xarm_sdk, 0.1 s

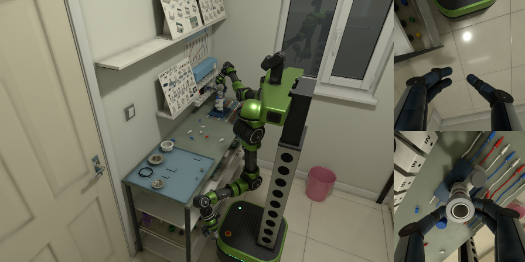R 586 -672 981, -2 -2 -100, -71 -70 3, 44, tips 0 -31 145, 12 30 146, -12 30 147. L 160 477 676, 0 0 -100, -94 35 0, 26, tips 0 22 146, 12 -21 146, -12 -21 146. Base. Camera -166 1298 1980, 37 -74 -56, -89 -45 0
right.set_servo_cartesian([586.0, -672.2, 980.9, 178.4, -0.3, -45.2])
right.set_gripper_position(298)
right.move_thumb(0.0, -31.0, 145.0)
right.move_index(11.5, 30.1, 146.0)
right.move_middle(-11.5, 30.5, 146.7)
left.set_servo_cartesian([160.0, 477.2, 675.6, 179.7, 0.1, -110.4])
left.set_gripper_position(177)
left.move_thumb(0.0, 22.4, 145.7)
left.move_index(11.5, -21.0, 146.3)
left.move_middle(-11.5, -21.0, 146.3)
base.move(0.0, 0.0, 0.0)

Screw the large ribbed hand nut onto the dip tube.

right.set_servo_cartesian([585.8, -672.8, 973.5, 178.4, -0.3, -45.2])
right.set_gripper_position(198)
right.move_thumb(0.0, -20.6, 142.6)
right.move_index(11.5, 21.3, 143.9)
right.move_middle(-11.5, 21.2, 144.8)
left.set_servo_cartesian([160.0, 477.1, 675.7, 179.7, 0.1, -110.4])
left.set_gripper_position(176)
left.move_index(11.5, -20.9, 146.3)
left.move_middle(-11.5, -20.9, 146.3)
